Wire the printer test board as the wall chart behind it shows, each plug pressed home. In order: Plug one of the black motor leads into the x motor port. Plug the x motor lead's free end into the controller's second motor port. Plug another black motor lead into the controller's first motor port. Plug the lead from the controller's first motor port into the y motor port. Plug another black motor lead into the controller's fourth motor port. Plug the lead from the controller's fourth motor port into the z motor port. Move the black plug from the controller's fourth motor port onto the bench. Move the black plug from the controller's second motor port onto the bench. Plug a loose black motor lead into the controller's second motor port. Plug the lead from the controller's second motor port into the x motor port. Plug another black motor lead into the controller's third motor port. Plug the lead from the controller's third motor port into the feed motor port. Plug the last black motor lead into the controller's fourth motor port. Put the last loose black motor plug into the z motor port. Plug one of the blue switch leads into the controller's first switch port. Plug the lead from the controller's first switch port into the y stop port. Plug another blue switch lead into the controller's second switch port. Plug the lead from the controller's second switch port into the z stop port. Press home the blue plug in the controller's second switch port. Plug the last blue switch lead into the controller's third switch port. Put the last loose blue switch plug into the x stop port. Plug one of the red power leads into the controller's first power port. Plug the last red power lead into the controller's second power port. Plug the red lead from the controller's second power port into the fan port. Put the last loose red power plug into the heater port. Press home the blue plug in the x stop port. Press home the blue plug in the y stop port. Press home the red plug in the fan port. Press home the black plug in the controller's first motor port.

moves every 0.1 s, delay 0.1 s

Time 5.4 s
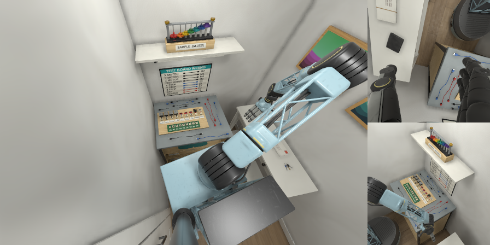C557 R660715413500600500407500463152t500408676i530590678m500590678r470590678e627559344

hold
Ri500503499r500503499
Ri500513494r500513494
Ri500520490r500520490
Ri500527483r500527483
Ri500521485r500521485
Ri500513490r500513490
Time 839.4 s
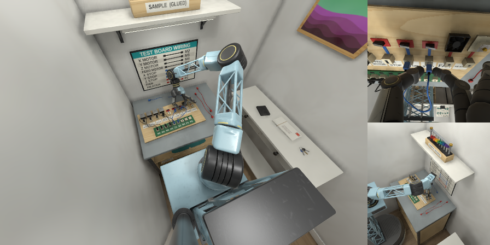C557 R496707428520587456592500540016t500478675i530624658m500517677r470624658e562586401

Rt500504501m500497501
Rt500505500
Rt500506500m500495500
Rt500502499m500498499
Rt500512495i500498501m500481492r500498501
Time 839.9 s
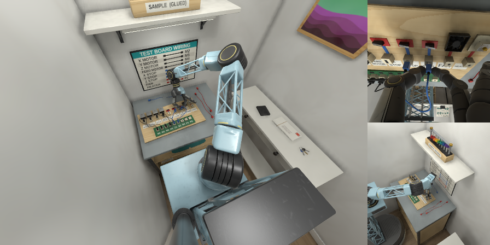C557 R496707428520587456592500540011t500482677i530624658m500516679r470624658e562586401

Rt500522489i500495504m500466481r500495504
Rt500528485i500492506m500458474r500492506
Ri500493505r500493505
Ri500496503m500459475r500496503
R499499500499500498500i500499501r500499501
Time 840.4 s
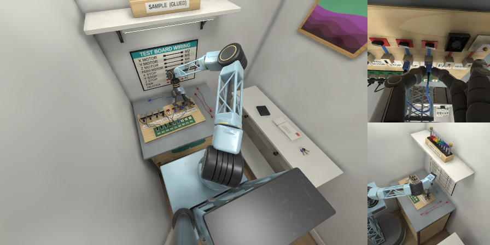C557 R496707428520587456592500540007t500484675i530609670m500514677r470609670e562586401

R498499500499500496500i500501499r500501499
R497499501499500495500
R497500500499500495500t500526487i500499500r500499500
R497501500499500495500i500496502r500496502
R498502501499500496500i500494503r500494503
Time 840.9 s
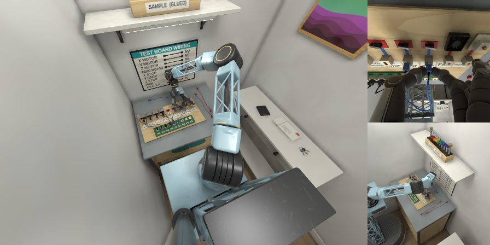C557 R495707428526585454591494540007t500484675i530607670m500514677r470607670e557587402

R499503501i500493504r500493504
R500505500i500494503r500494503
R501507500i500495503r500495503
R500508501
R500508501i500497501r500497501
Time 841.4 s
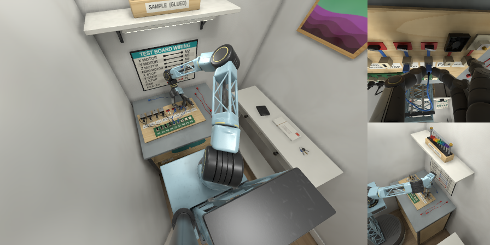C557 R495708429528584453591491540007t500484675i530599675m500514677r470599675e554588403

Ri500499500r500499500
hold
R500503500i500498501r500498501
R500501500
R500500500
R500498500
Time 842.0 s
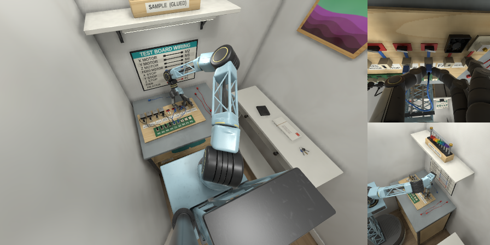C557 R495709428528584453591491540007t500484675i530595676m500514677r470595676e554588403

hold
R499498500
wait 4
R500497500
hold
hold
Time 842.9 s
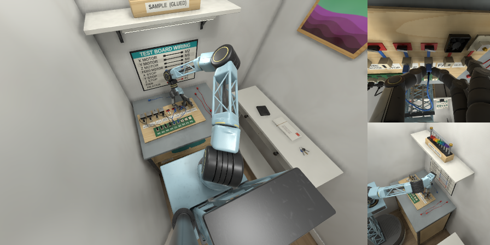C557 R495708428528584453591492540007t500484675i530595677m500514678r470595677e555588403

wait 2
R499499500
R499501499
R499502499
R499503500
R499501500
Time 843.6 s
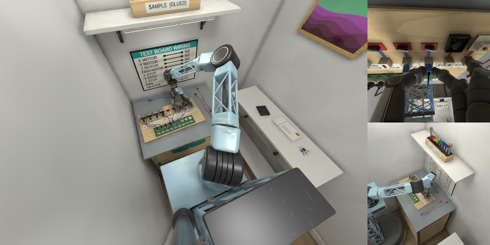C557 R495709428528584453591491540007t500484675i530595677m500514677r470595677e554588403

R499500500t500520491m500467482
R500499499t500507497m500488495
R500499498t500499500m500499500
R500498498m500501500
R500497500t500499500
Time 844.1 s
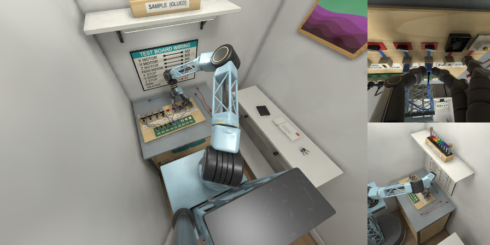C557 R495708428528584453591492540010t500483675i530595677m500516678r470595677e555588403

R499494501
R497490503t500497500m500501499
R496484505501500500500t500496500m500502499
R495479508t500499499m500500499
R495473509500500500500t500496500i500515492m500504500r500515492
